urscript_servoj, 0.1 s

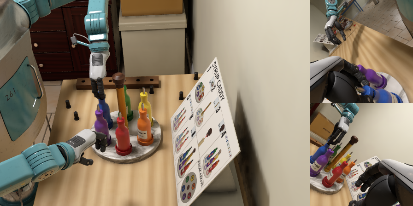R joints 79 72 -85 124 106 -26 -31, 422 -148 193, 16 38 -91, 38 83 41, 30, tips 15 24 124, 24 69 125, 6 69 125. L joints 98 65 -100 139 80 -47 2, 339 141 170, 4 2 -100, -28 96 1, 16, tips 15 -28 124, 24 -60 125, 6 -59 124. Torso joints 323. Base. Camera 789 -874 1026, -20 74 -64, 97 23 -4
servoj([1.3734, 1.2495, -1.4848, 2.1678, 1.8575, -0.4470, -0.5458]) # right
rq_move(175) # right
set_thumb([0.015, 0.024, 0.124]) # right
set_index([0.024, 0.069, 0.125]) # right
set_middle([0.006, 0.069, 0.125]) # right
servoj([1.7112, 1.1306, -1.7523, 2.4299, 1.3898, -0.8209, 0.0348]) # left
rq_move(213) # left
set_thumb([0.015, -0.028, 0.124]) # left
set_index([0.024, -0.060, 0.125]) # left
set_middle([0.006, -0.059, 0.124]) # left
set_torso([0.323])
set_base([0.000, 0.000, 0.0000])

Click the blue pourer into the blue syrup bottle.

servoj([1.6998, 1.1298, -1.7577, 2.4277, 1.3750, -0.8140, 0.0355]) # left
rq_move(252) # left
set_thumb([0.018, -0.045, 0.120]) # left
set_index([0.022, -0.050, 0.122]) # left
set_middle([0.006, -0.050, 0.121]) # left
